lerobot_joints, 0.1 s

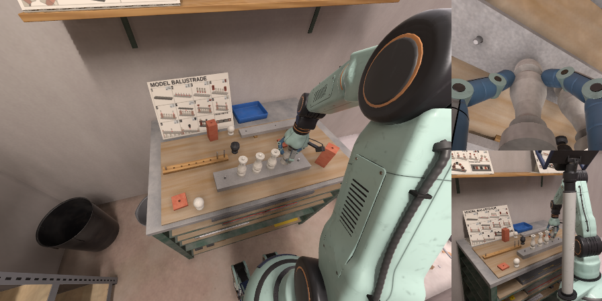R joints 24 16 112 4 45 -118, 394 -176 106, 0 0 -100, -2 100 0, 33, tips 0 -23 147, 22 13 146, -22 13 146. Torso joints 280. Base. Head -14 50. Camera 47 191 646, 62 -16 -77, -24 -97 0
{"j1.pos": 23.8, "j2.pos": 16.2, "j3.pos": 111.7, "j4.pos": 4.3, "j5.pos": 45.2, "j6.pos": -117.7, "grip.pos": 23, "thumb_x.pos": 0.0, "thumb_y.pos": -22.5, "thumb_z.pos": 146.7, "index_x.pos": 21.7, "index_y.pos": 13.0, "index_z.pos": 145.8, "middle_x.pos": -22.4, "middle_y.pos": 13.0, "middle_z.pos": 146.1, "t1.pos": 280.0, "forward.pos": 0.0, "left.pos": 0.0, "turn_left.pos": 0.0, "pan.pos": -14.0, "tilt.pos": 49.9}

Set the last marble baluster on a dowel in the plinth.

{"j1.pos": 23.9, "j2.pos": 16.3, "j3.pos": 112.0, "j4.pos": 4.4, "j5.pos": 44.8, "j6.pos": -117.9, "grip.pos": 13, "thumb_x.pos": 0.0, "thumb_y.pos": -9.0, "thumb_z.pos": 140.8, "index_x.pos": 7.0, "index_y.pos": 3.3, "index_z.pos": 138.1, "middle_x.pos": -6.6, "middle_y.pos": 3.1, "middle_z.pos": 138.2, "t1.pos": 280.0, "forward.pos": 0.2, "left.pos": -0.1, "turn_left.pos": 0.0, "pan.pos": -14.0, "tilt.pos": 50.0}
